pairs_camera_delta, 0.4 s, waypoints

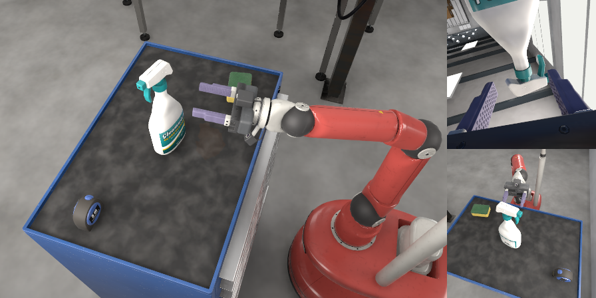R -50 -111 850, -98 -20 -2, -16 82 -55, 66. Camera 1787, 0 -56 -83

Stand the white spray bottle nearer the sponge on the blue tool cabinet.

done
